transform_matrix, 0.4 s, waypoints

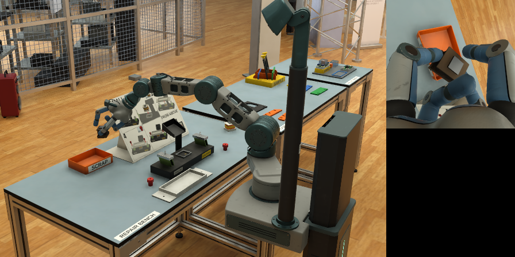R 822 22 179, 61 28 -74, 42 -91 0, 42, tips 0 -31 158, 39 0 157, 0 30 162, 23 0 98. Base. Camera -512 1510 995, 47 -79 -38, -86 -51 0
matrix: 0.671 0.417 0.612 0.822 0.306 -0.909 0.284 0.022 0.675 -0.004 -0.738 0.179; gripper: 0.042; thumb: 0.000 -0.031 0.158; index: 0.039 0.000 0.157; middle: 0.000 0.030 0.162; ring: 0.023 0.000 0.098
base: 0.000 0.000 0.000

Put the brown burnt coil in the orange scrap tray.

matrix: 0.620 0.531 0.578 0.901 0.382 -0.848 0.368 0.047 0.685 -0.007 -0.728 0.099; gripper: 0.027; thumb: 0.000 -0.018 0.153; index: 0.039 0.000 0.158; middle: 0.000 0.010 0.154
